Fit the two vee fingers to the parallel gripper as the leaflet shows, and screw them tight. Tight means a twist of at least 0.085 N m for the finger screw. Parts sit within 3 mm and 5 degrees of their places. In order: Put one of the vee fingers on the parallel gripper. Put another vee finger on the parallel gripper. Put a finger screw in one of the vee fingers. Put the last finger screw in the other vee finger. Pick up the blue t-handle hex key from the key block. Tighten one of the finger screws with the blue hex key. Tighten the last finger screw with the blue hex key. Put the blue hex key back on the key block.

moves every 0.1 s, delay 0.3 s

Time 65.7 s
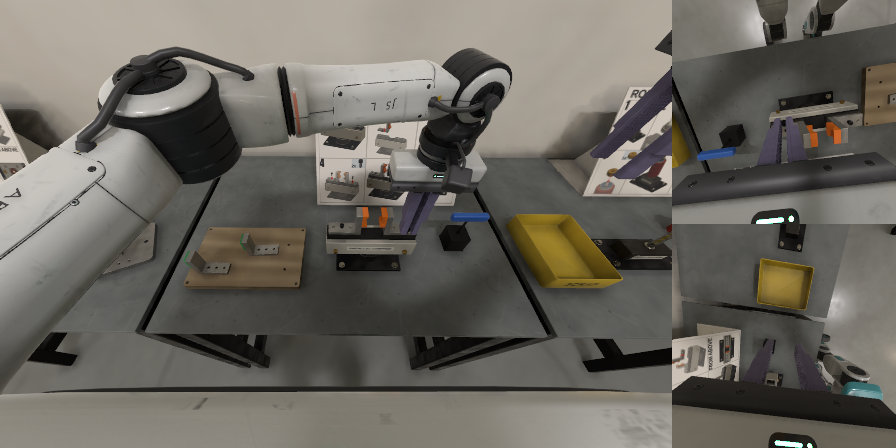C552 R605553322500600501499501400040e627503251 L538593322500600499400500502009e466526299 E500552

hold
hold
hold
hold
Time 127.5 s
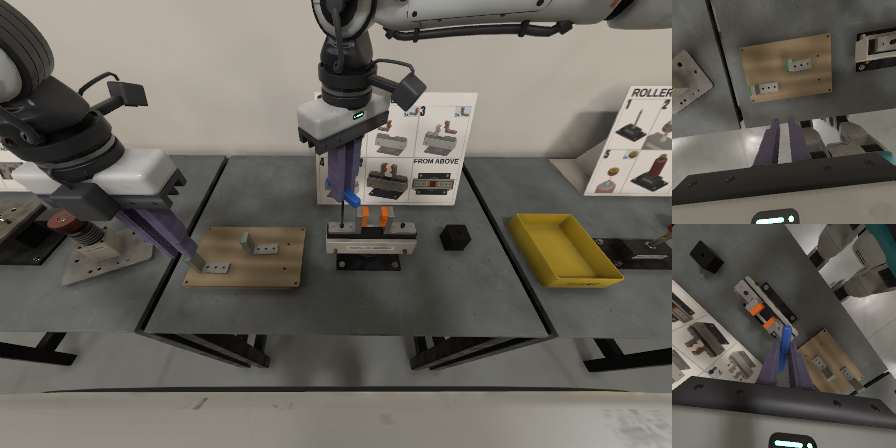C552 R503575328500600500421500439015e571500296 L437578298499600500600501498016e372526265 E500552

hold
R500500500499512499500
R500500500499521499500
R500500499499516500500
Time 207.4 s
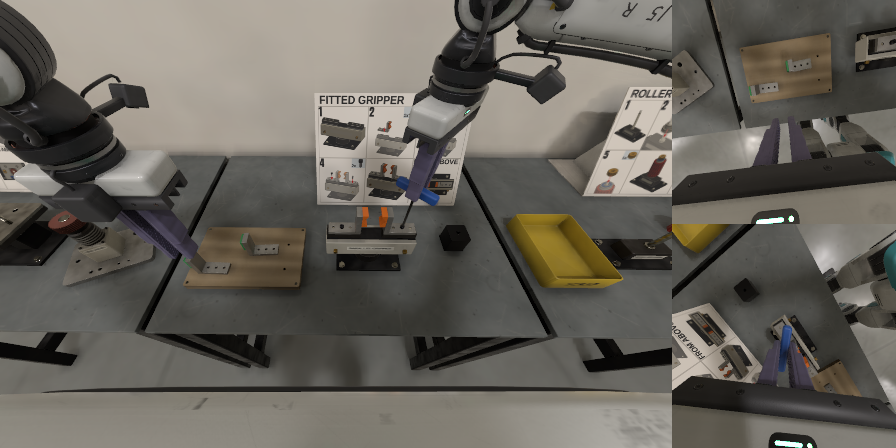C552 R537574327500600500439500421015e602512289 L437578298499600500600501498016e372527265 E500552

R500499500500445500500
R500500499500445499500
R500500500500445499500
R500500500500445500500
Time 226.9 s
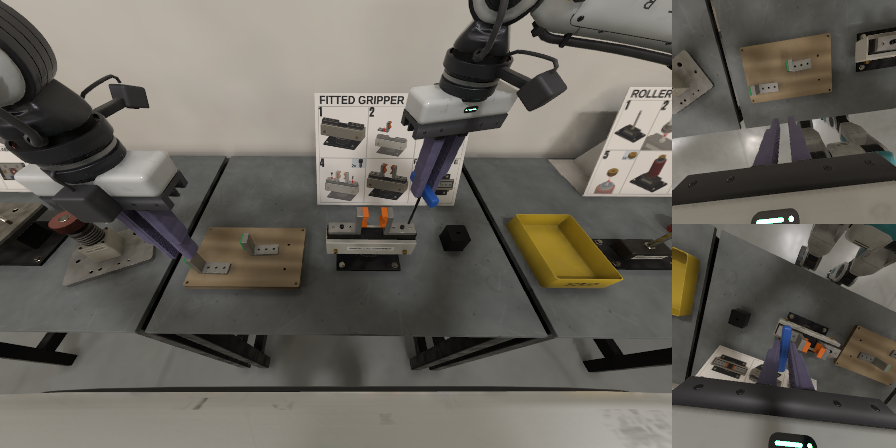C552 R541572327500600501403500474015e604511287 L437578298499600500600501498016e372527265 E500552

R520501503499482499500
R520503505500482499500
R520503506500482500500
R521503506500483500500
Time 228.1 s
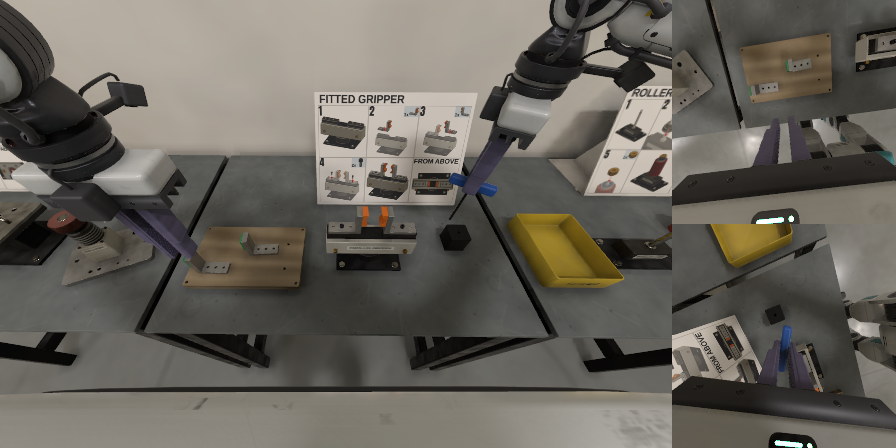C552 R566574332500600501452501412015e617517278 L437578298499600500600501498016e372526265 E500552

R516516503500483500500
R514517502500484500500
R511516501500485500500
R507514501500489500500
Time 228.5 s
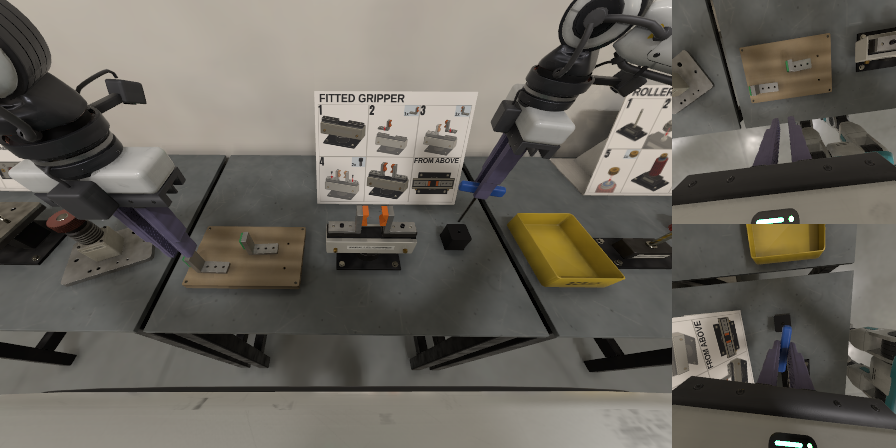C552 R573580334500600501478501402015e619520275 L437577298499600500600501498016e372526265 E500552

R504512501500493499500
R502507500
hold
hold
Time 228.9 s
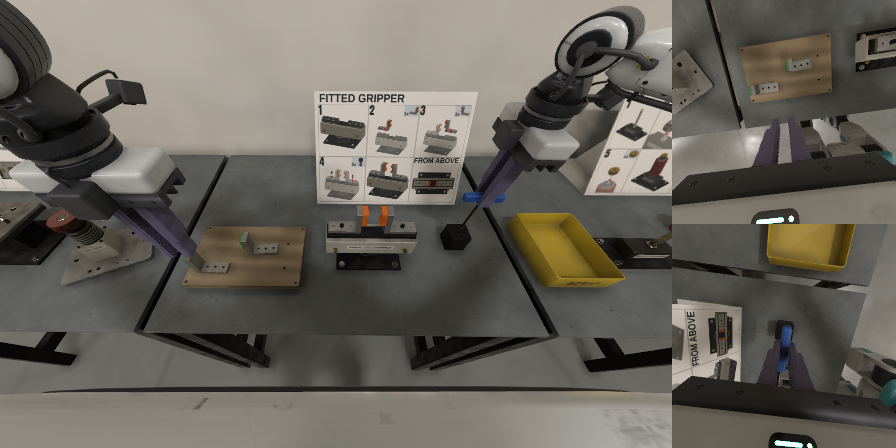C552 R578587335500600500499500400015e622524274 L437577298499600500600501498016e372526265 E500552

hold
R500499500500500501500
hold
R500500500
hold
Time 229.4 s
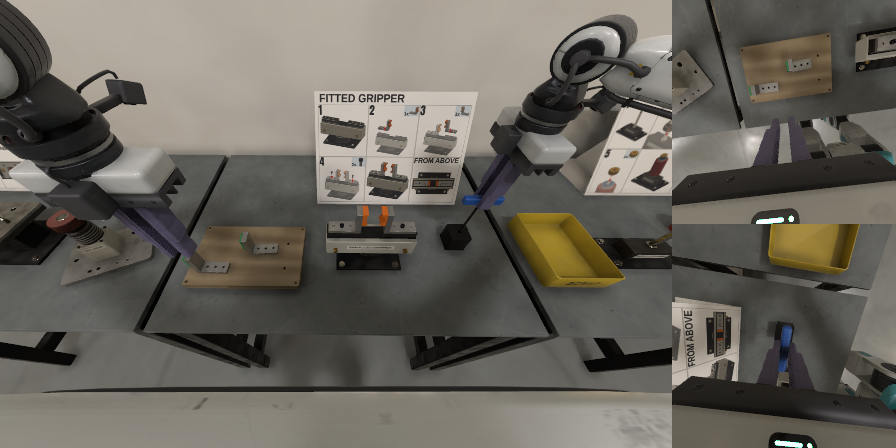C552 R578588334500600500499500400015e622525274 L437577298499600500600501498016e372526265 E500552

hold
R499501499
R499502499
R499503499
R499504499
R500505500
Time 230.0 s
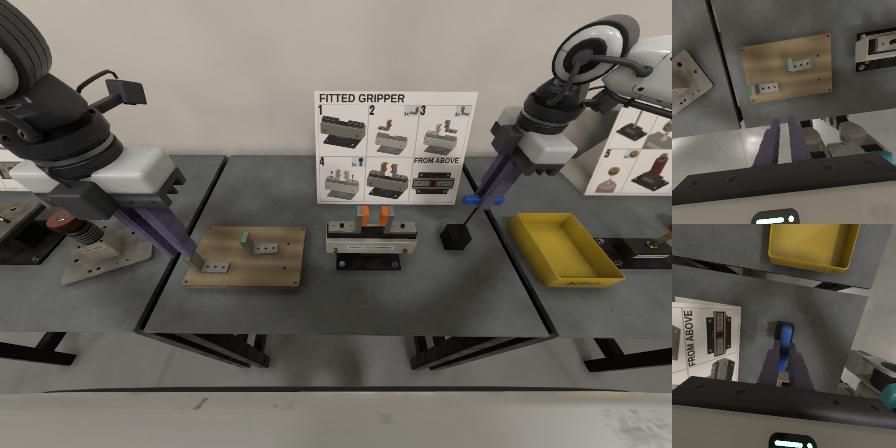C552 R577588334500600500499500400015e622525273 L437577298499600500600501498016e372526265 E500552

R500507500
R500509500
R500511499
R500512500
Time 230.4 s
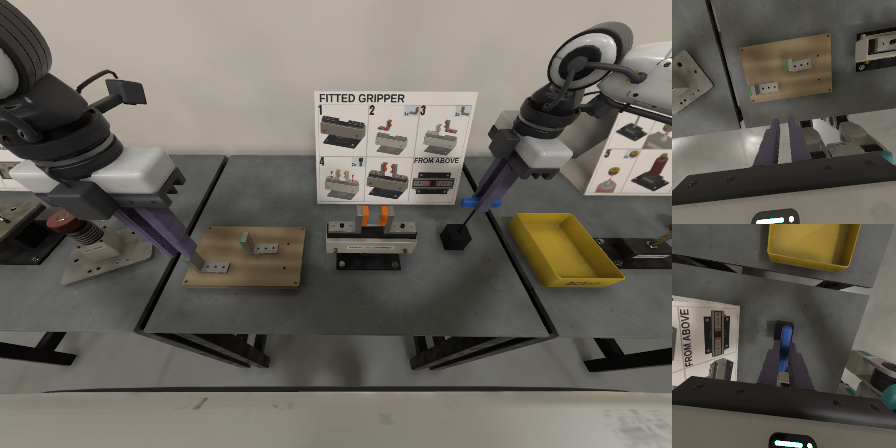C552 R577590334500600500499500400015e622526273 L437577298499600500600501498016e372526265 E500552

R499514500
R500514500e500501501
R500512500
R500509500
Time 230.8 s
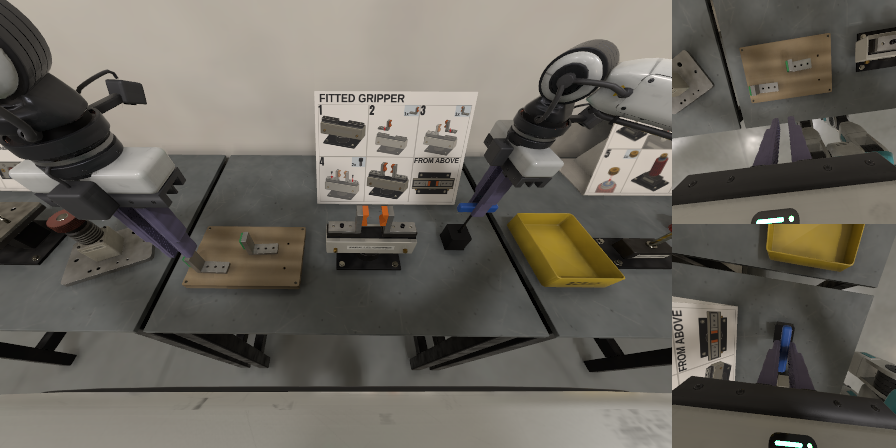C552 R577594334500600501499501400015e622527273 L437577298499600500600501498016e372526265 E500552

R500507500
R500504500
R500503500
hold
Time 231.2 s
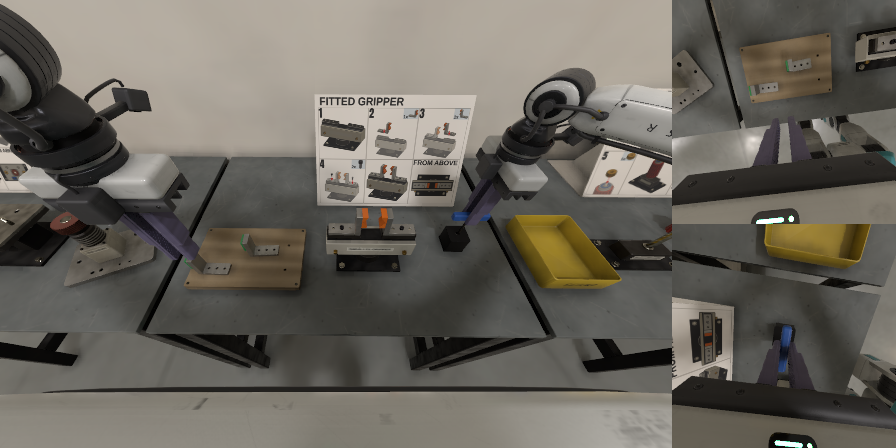C552 R577601334500600500499500400015e622530274 L437579298499600500600501498016e372527265 E500552

R500501500
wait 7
R500501500500500500520
hold
hold
hold
hold
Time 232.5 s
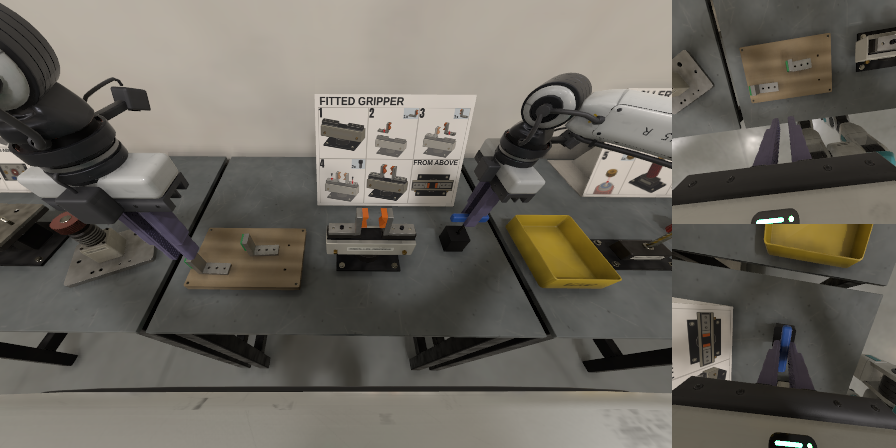C552 R577602334500600500499500400015e622530274 L437579298499600500600501498016e372527265 E500552

hold
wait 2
R500494500 L500500500500500500516
R500487500 L500500500500500500532
R500477499
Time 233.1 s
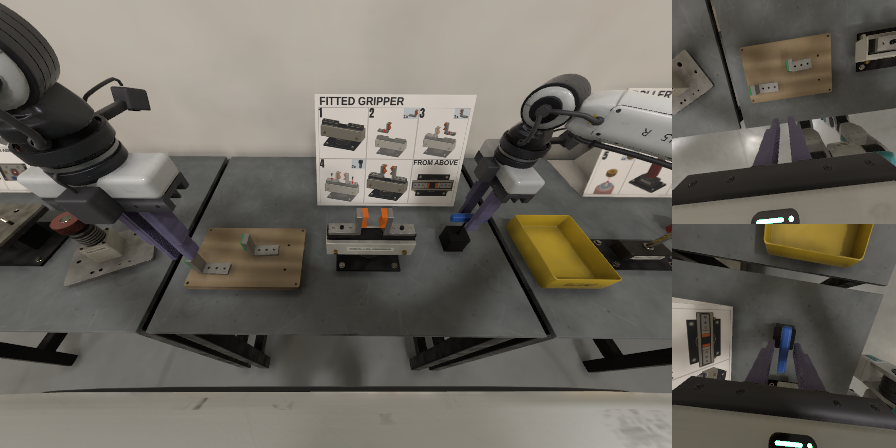C552 R577603334500600500499500400035e622530274 L437579298499600500600501498016e372527265 E500552

R500470499500500500517 L500500500500500500540
R500467497 L500500500500500500531
R500468494500500500536 L500500500500500500526
R500470487
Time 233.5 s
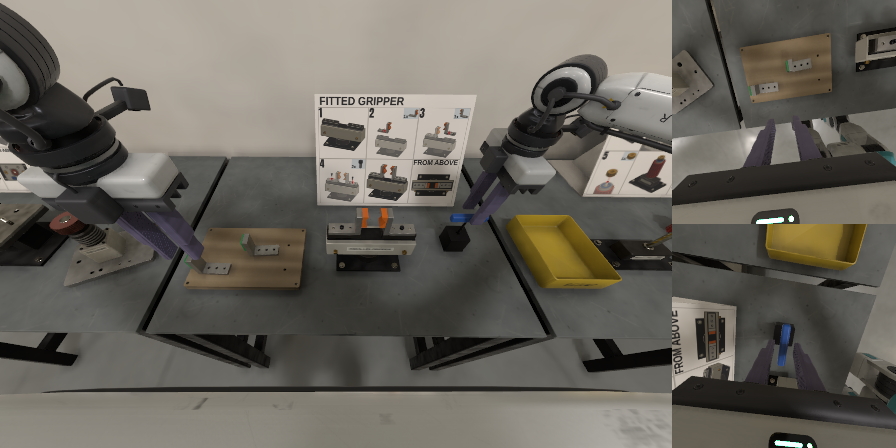C552 R577593334500600501499501400035e622527273 L437579298499600500600501498054e372527265 E500552

R500471481500500500521 L500500500500500500515
R500473474
R500474469499500499519 L500500500500500500516
R500478466
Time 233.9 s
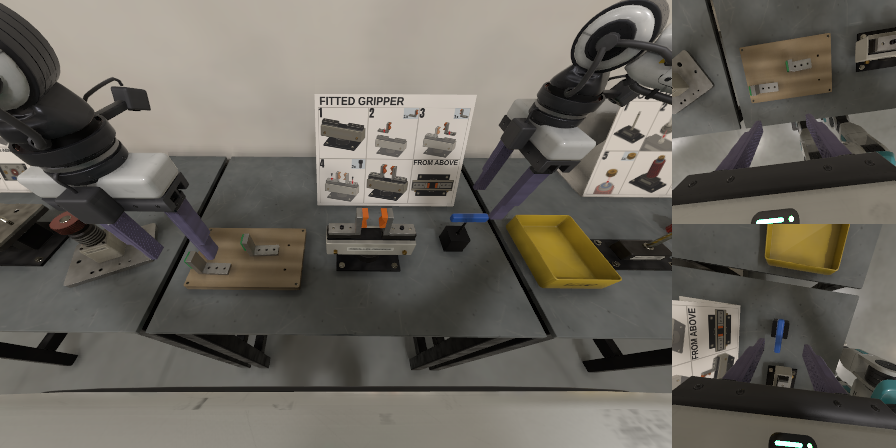C552 R577582330500600501499501400081e623524271 L437579298499600500600501498091e372527265 E500552

R500482465499500500519e510495480 L500500500500500500516
R500487471
R500492480
R499497490
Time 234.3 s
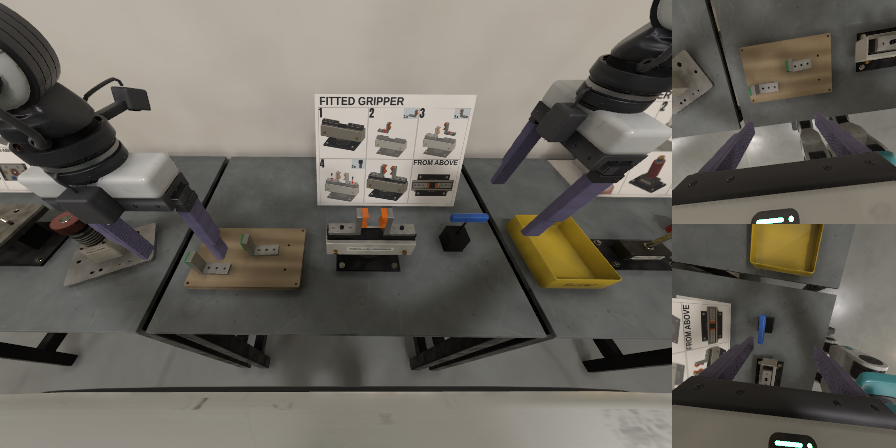C552 R577570314500600501499501400128e629521262 L437579298500600500600500498128e372527265 E500552

hold
R500500500
hold
hold
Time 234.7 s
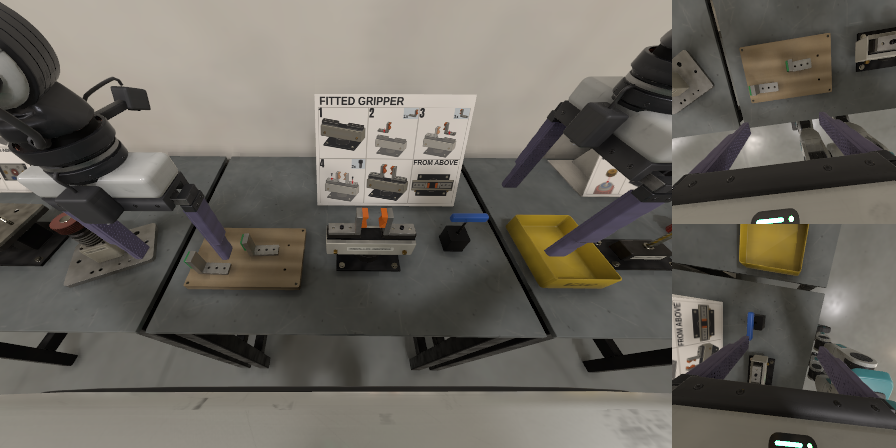C552 R577568309500600501499501400128e630521259 L437579298499600500600501498128e372527265 E500552

hold
hold
hold
hold
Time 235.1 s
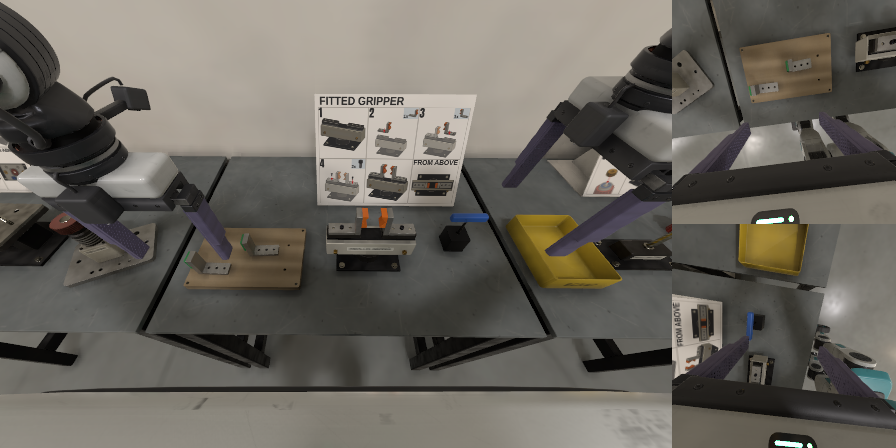C552 R577568309500600500499500400128e630521259 L437579298499600500600501498128e372527265 E500552

hold
hold
hold
hold
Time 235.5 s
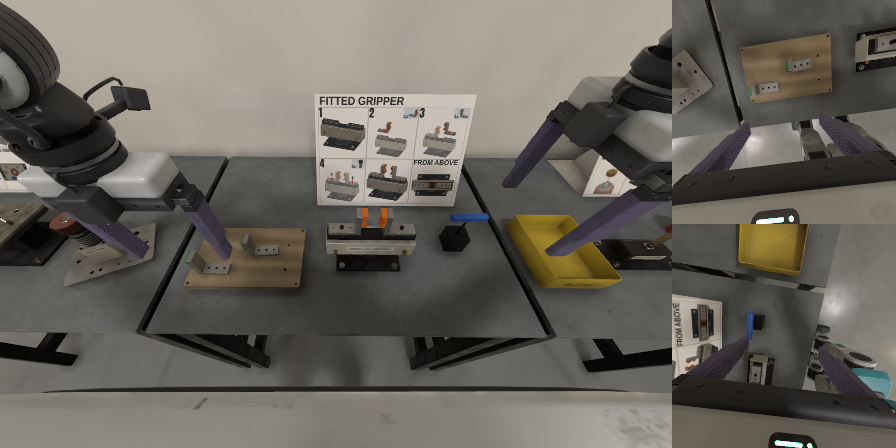C552 R577568309500600500499500400128e630521259 L437579298499600500600501498128e372527265 E500552

done
